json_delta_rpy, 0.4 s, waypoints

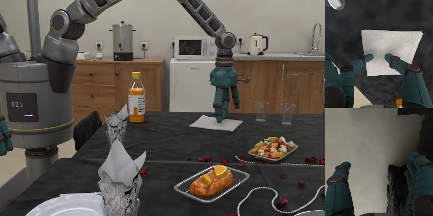R 742 125 49, 0 0 -100, 0 100 0, 202, tips 0 -119 232, 37 116 235, 0 116 235, -37 116 235. L 86 947 -4, 2 -1 -100, 93 -36 2, 40, tips 0 36 232, 37 -164 207, 0 -33 234, -37 -164 207. Camera 1581 775 364, -97 -7 -22, -8 100 0

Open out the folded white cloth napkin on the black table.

{"right": {"position": {"x": 0.0, "y": -0.1, "z": 0.0}, "rotation": {"roll": 0.1, "pitch": -0.1, "yaw": 0.0}}, "left": {"position": {"x": -0.3, "y": -0.2, "z": -4.1}, "rotation": {"roll": 0.0, "pitch": 0.0, "yaw": -0.1}, "thumb": {"thumb_x": 0.0, "thumb_y": 0.3, "thumb_z": -0.5}, "index": {"index_x": 0.0, "index_y": -0.3, "index_z": -0.3}, "middle": {"middle_x": 0.0, "middle_y": 0.1, "middle_z": 0.1}, "ring": {"ring_x": 0.0, "ring_y": -0.3, "ring_z": -0.3}}}
